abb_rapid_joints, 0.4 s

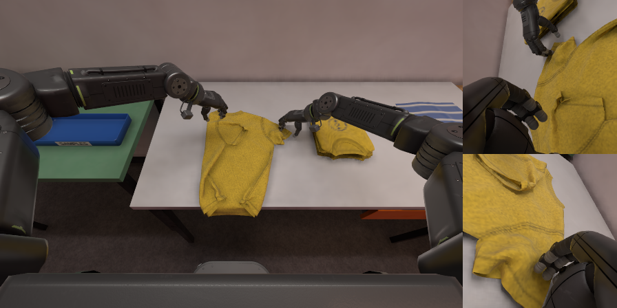R joints 77 43 -99 66 114 -38 -42, 623 -228 843, 0 0 -100, 63 78 0, 44, tips 13 11 105, 18 68 105, 4 68 105, -10 69 102, -24 71 91. L joints 95 33 -108 88 98 -35 -21, 591 58 950, 18 5 -98, -35 94 -2, 35, tips 12 -16 104, 18 -63 105, 3 -63 105, -10 -64 102, -24 -65 92. Torso joints 724. Base. Head 0 54. Camera 128 -1 1384, 58 0 -82, 0 -100 0
T_ROB_R: MoveAbsJ [77.0,42.7,-99.3,66.0,114.3,-38.3,-42.5], vmax, fine, tool0;
T_ROB_R: g_MoveTo 44.3;
T_ROB_R: Set_thumb [12.5,10.9,104.6];
T_ROB_R: Set_index [17.6,67.6,105.2];
T_ROB_R: Set_middle [3.8,68.0,105.1];
T_ROB_R: Set_ring [-10.3,69.1,102.2];
T_ROB_R: Set_little [-23.5,70.5,91.4];
T_ROB_L: MoveAbsJ [95.3,33.1,-108.4,88.0,97.9,-35.2,-21.4], vmax, fine, tool0;
T_ROB_L: g_MoveTo 35.1;
T_ROB_L: Set_thumb [12.4,-15.6,104.4];
T_ROB_L: Set_index [17.7,-63.3,105.0];
T_ROB_L: Set_middle [3.3,-63.3,105.1];
T_ROB_L: Set_ring [-10.5,-63.7,102.0];
T_ROB_L: Set_little [-23.5,-65.2,91.5];
Set_torso [723.8];
Set_base [0.0,0.0,0.0];
Set_head [0.1,54.4];

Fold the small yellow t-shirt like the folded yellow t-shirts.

T_ROB_R: MoveAbsJ [76.3,42.5,-99.2,65.6,114.4,-37.9,-43.0], vmax, fine, tool0;
T_ROB_R: Set_thumb [13.1,10.2,104.4];
T_ROB_R: Set_index [17.6,67.5,105.2];
T_ROB_R: Set_middle [3.8,68.2,105.2];
T_ROB_R: Set_ring [-10.4,68.9,102.2];
T_ROB_R: Set_little [-23.5,71.1,92.2];
T_ROB_L: MoveAbsJ [101.2,49.0,-112.9,101.9,96.7,-37.0,-9.1], vmax, fine, tool0;
T_ROB_L: g_MoveTo 35.2;
T_ROB_L: Set_thumb [12.3,-15.7,104.4];
T_ROB_L: Set_index [17.7,-63.2,105.0];
T_ROB_L: Set_middle [3.3,-63.5,105.1];
T_ROB_L: Set_ring [-10.1,-63.6,101.7];
T_ROB_L: Set_little [-23.5,-65.3,91.5];
Set_torso [722.6];
Set_base [0.1,0.0,0.0];
